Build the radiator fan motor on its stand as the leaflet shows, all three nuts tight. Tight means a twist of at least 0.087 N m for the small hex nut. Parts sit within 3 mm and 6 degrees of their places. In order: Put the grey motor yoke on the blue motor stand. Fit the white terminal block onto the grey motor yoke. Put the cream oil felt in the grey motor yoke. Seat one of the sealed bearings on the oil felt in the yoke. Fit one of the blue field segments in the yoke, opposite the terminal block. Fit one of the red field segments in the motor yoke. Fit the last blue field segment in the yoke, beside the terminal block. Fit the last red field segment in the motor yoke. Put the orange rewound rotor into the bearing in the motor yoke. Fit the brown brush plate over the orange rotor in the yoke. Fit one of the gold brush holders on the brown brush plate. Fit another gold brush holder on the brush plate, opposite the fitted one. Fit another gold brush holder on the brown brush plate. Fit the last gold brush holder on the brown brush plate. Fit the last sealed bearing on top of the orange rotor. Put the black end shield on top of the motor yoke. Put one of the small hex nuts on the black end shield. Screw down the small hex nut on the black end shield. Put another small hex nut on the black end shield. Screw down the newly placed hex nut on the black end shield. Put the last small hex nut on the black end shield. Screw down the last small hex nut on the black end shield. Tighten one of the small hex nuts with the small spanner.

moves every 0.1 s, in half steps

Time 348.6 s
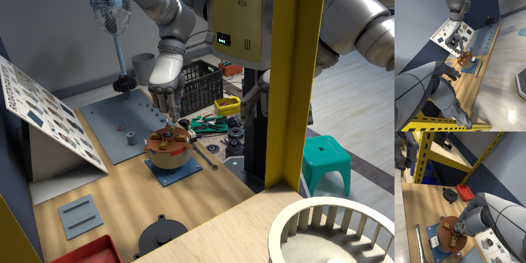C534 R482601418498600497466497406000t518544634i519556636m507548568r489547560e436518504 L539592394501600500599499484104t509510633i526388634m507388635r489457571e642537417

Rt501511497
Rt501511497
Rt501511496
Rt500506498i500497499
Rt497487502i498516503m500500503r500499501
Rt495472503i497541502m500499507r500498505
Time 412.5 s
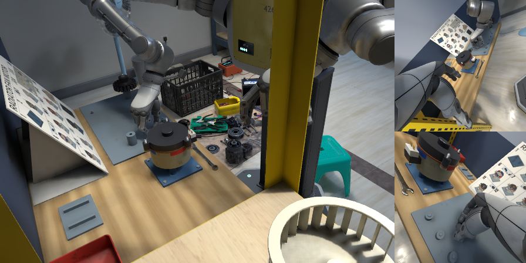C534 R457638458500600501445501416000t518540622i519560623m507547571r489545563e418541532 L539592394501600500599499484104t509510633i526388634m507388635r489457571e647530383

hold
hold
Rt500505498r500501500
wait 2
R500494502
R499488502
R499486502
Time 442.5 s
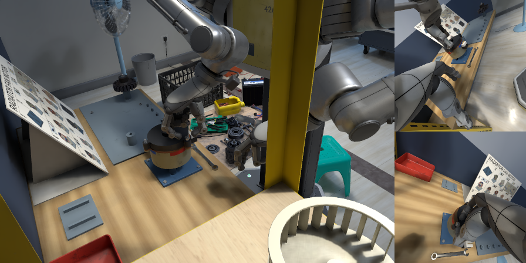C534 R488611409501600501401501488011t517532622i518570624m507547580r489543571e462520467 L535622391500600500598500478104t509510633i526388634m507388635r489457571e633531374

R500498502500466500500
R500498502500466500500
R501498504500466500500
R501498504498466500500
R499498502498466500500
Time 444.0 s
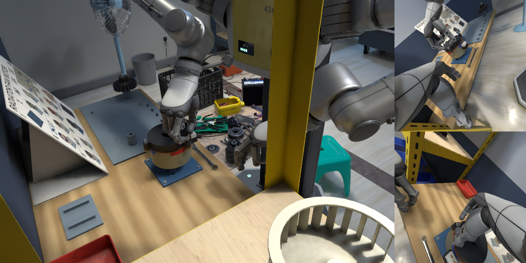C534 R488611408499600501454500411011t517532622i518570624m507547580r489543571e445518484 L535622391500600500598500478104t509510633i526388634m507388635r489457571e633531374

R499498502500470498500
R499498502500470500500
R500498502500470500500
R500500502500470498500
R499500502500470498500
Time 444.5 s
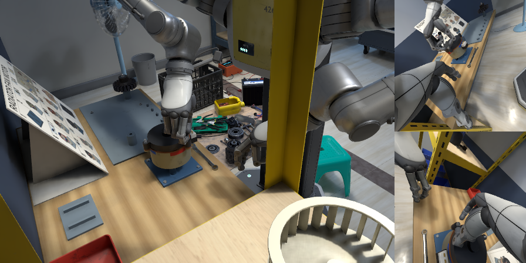C534 R488611408499600501482501402011t517532622i518570624m507547580r489543571e439521490 L536622391500600500598500478104t509510633i526388634m507388635r489457571e633531374

R499500502500472498500e485508516
R500498502500472498500
R500498502500472500500
R499500502500474500500
R499500504500476498500
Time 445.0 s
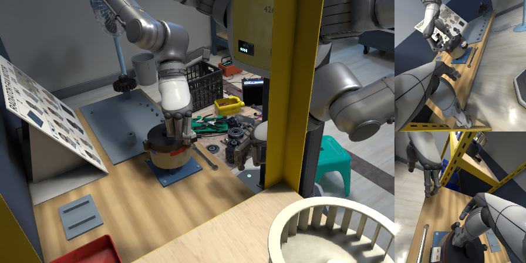C534 R488611408499600501508501400011t517532622i518570624m507547580r489543571e436523494 L536622391500600500598500478104t509510633i526388634m507388635r489457571e633531374

R501498504498486499500
R500498502
hold
hold
hold
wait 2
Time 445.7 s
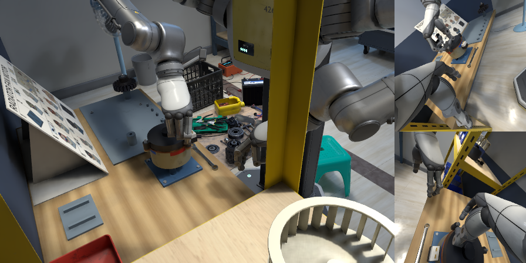C534 R488611408499600500512500401011t517532622i518570624m507547580r489543571e434525495 L535622391501600500598500478104t509510633i526388634m507388635r489457571e633531374

R501500504
R501502504
hold
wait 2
Rt501503500i501496500
Rt501505500i501495500
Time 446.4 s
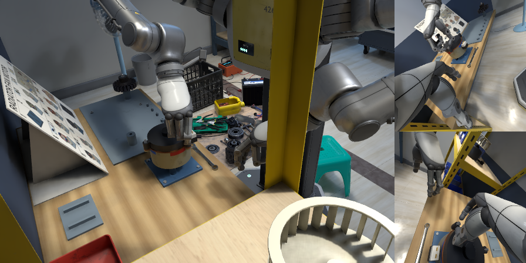C534 R489612408499600500512500401009t517533622i518568624m507547580r489543571e434525495 L535622391501600500598500478104t509510633i526388634m507388635r489457571e633531374

Ri501495500
Rt501505500i501495500
Rt501505500i500495500
Ri500495500
Rt501505500i500497500
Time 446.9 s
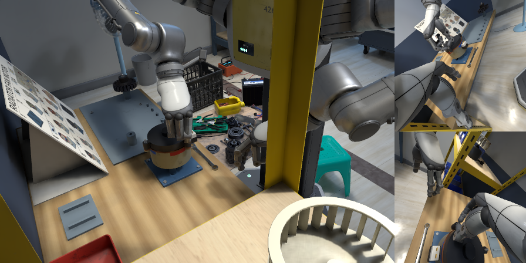C534 R489611408499600500512500401000t518540623i519561625m507547580r489543571e434525495 L535622391501600500598500478104t509510633i526388634m507388635r489457571e633531374

Rt500501500i500499499
Rt500503499i501496498
Rt500504498i501494497m500500497r500500497
Rt500504498
Rt500505499m500500496r500500497
Rt500505498m500500497r500500497
Rt500505498m500500497
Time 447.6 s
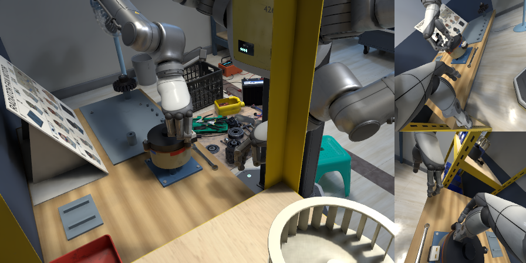C534 R489611408499600500512500401000t518541622i519560624m507547575r489544567e434525495 L535622391501600500598500478104t509510633i526388634m507388635r489457571e633531374

Rt500505498m500500497r500501498
hold
hold
R501500504500512500500
R501500504500522500500
R500500502500526500500
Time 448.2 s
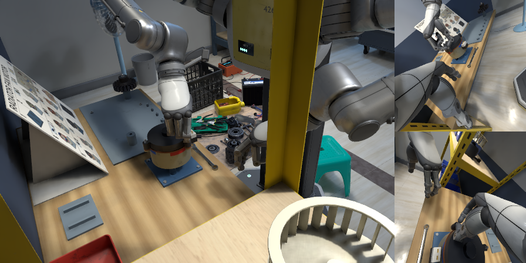C534 R488611408500600500503500400000t518540622i519560624m507547573r489544565e436523494 L535622391501600500598500478104t509510633i526388634m507388635r489457571e633531374

R500500502500528500500
R501500504500530500500
R501500504500532502500
R501500504500532502500e525486475
R501500504500532500500
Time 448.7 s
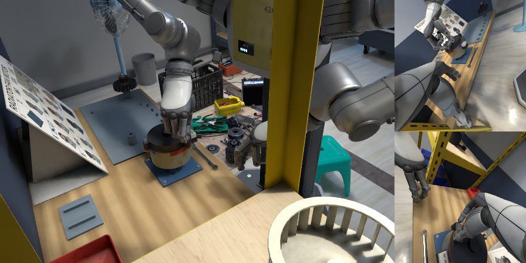C534 R488611408500600501475500403000t518540622i519560623m507547573r489544565e440520489 L535622391501600500598500478104t509510633i526388634m507388635r489457571e633531374

R501500504500532500500
R501500504500534500500
R501500504500534502500
R501500504500534502500
R501500504500534500500
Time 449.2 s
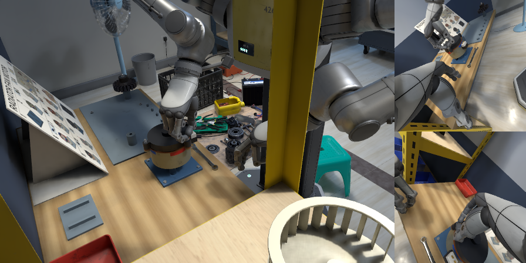C534 R488611408500600501446500416000t518540622i519560623m507547573r489544565e446518483 L536622391501600500598500478104t509510633i526388634m507388635r489457571e633531374

R501500504500534500500
R501500504500536500500
R501500504500536500500
R501500504500536502500
R503500503500536502500r500500499
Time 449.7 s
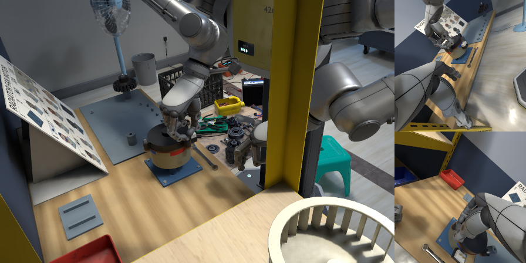C534 R488611409500600500421500438000t518540622i519560623m507547573r489544565e452518477 L535622391501600500598500478104t509510633i526388634m507388635r489457571e633531374

R501502504500534500500t501506498m500501499r500501498
R501502504500534500500t501507498i501494498m500501498
R501500504502536500500t501508497m500501497r500501498
R501500504502536500500t501508497i501493497r500501497
R501502504500534500500
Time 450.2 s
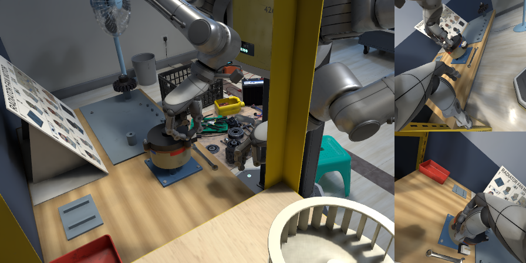C534 R488611409500600501405501468000t518541622i519560624m507548570r489546562e458519471 L536622391501600500598500478104t509510633i526388634m507388635r489457571e633531374

R501502504500534500500t501508497m500500498e523508478
R501502504500534500500
R501502504500532500500
R501502504500532500500
R501502504500532500500
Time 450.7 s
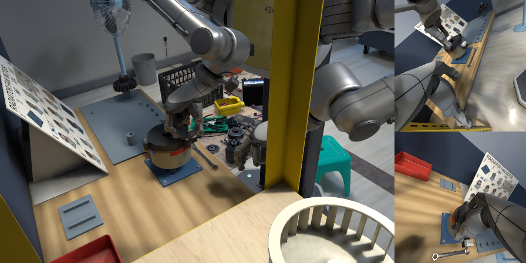C534 R488611409500600500400500499000t518541622i519560624m507548568r489546561e463521466 L536622391501600500598500478104t509510633i526388634m507388635r489457571e633531374

R501502504500532500500
R501502504500532500500
R501502504500530500500
R501502504500528498500
R501504504500528498500
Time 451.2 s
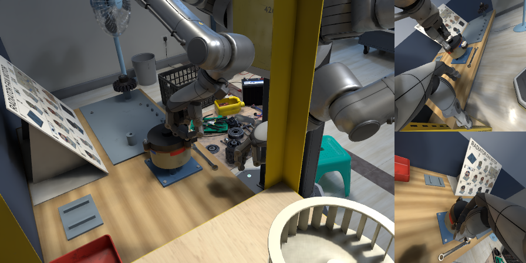C534 R488611409500600500404500528000t518541622i519560624m507548568r489546561e466524463 L536622391501600500598500478104t509510633i526388634m507388635r489457571e633531374

R501504504500526500500
R501504504502516500500
hold
hold
R499498504500500500500
hold
